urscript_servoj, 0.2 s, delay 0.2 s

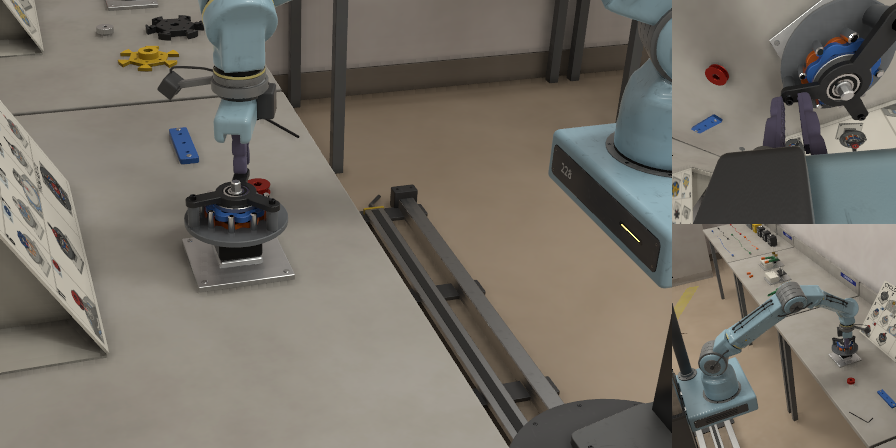R joints 20 51 30 82 -46 65 -160, 657 -30 118, -1 0 -100, 34 94 -1, 15. Torso joints 532. Base. Camera 921 1213 743, -26 -83 -49, -96 29 2
servoj([0.3504, 0.8958, 0.5264, 1.4300, -0.8078, 1.1304, -2.7909])
rq_move(203)
set_torso([0.532])
set_base([0.000, 0.000, 0.0000])

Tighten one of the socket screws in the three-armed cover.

servoj([0.3484, 0.8973, 0.5260, 1.4300, -0.8079, 1.1285, -2.7882])
rq_move(229)
set_base([0.000, 0.000, -0.0001])
